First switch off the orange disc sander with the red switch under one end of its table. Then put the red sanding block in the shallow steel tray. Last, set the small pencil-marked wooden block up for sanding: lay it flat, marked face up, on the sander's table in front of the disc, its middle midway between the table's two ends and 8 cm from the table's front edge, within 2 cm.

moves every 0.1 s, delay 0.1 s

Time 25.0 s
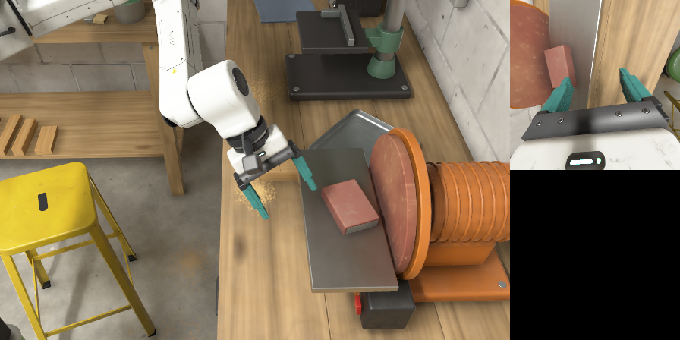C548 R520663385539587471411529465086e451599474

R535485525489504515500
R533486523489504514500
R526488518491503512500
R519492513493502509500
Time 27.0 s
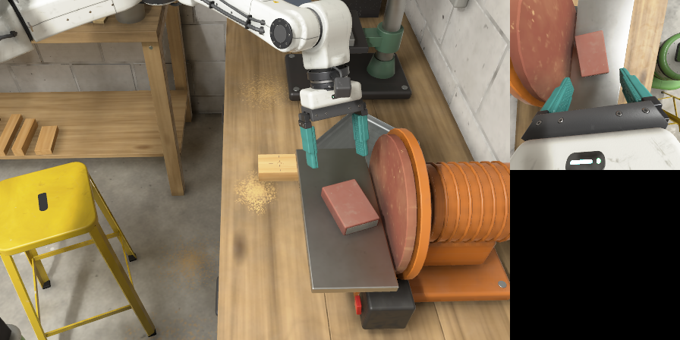C548 R537656397516586452405500469086e454604470

hold
hold
hold
hold
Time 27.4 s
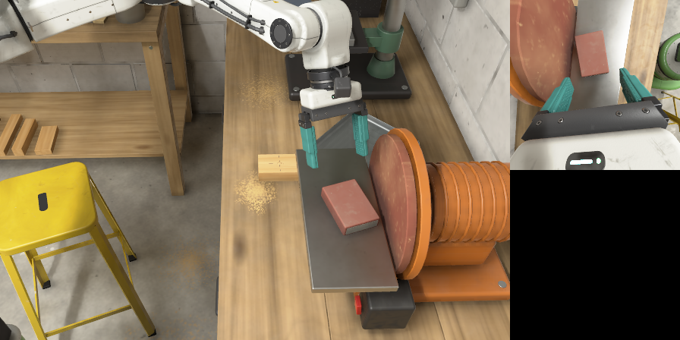C548 R537656397516586452405500469086e454604470

hold
hold
hold
hold
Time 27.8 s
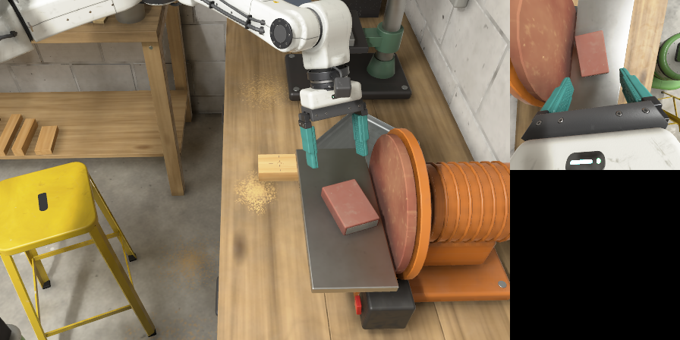C548 R537656397516586452405500469086e454604470

hold
hold
hold
R502506496
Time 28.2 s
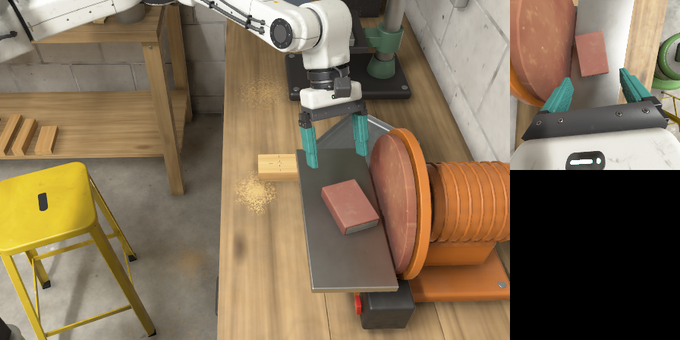C548 R537656397516586452405500469086e454604470

R504513491
R505519487
R505520487
R505520488500499500500
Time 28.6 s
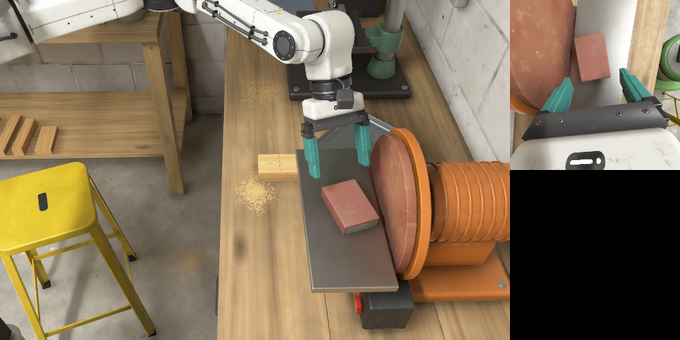C548 R539662393516586452405500469086e457608466

R504518489
R503516492
R503513493
R502508496
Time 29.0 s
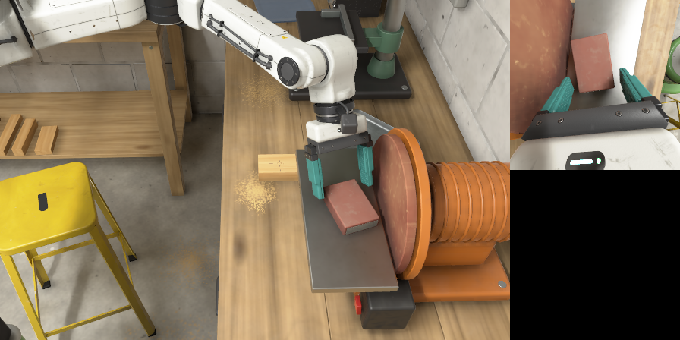C548 R540670388516586452405500468086e459612462

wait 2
R500499500500500500460
R500499500500500500460
R500499500500500500460
hold
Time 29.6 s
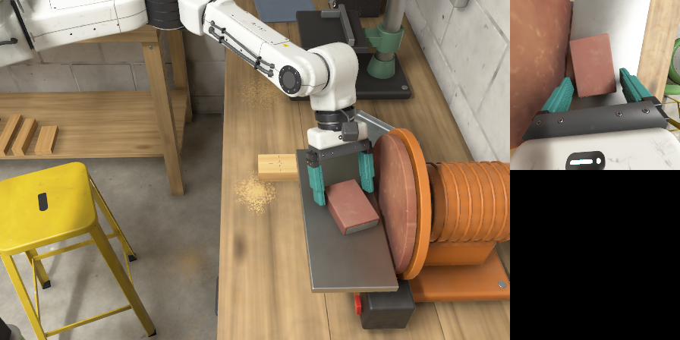C548 R541671388516586452405500468086e459613462

hold
R500500500500500500460
R500500499500500500460
R500500499500500500490
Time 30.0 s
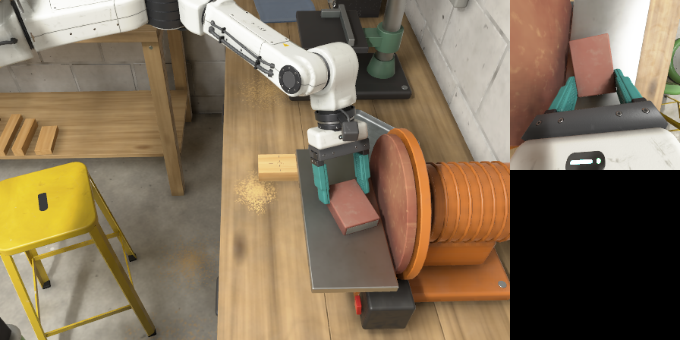C548 R541671388516586452405500468067e459612462

R500500500500500500490
R499500500500500500490
hold
hold
hold
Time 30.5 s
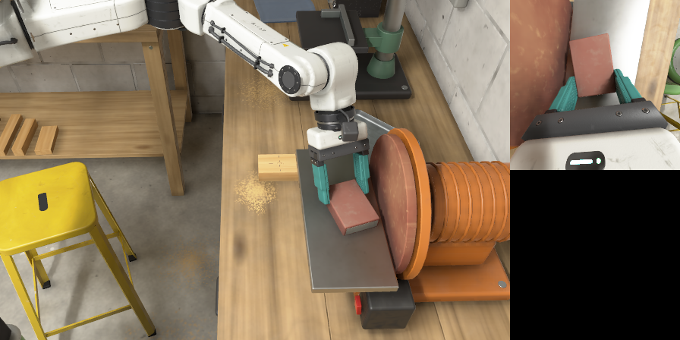C548 R541671388516586452405500468067e459612462

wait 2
R497489500
R494478503
R492474516500497500500
R491478532500494500500
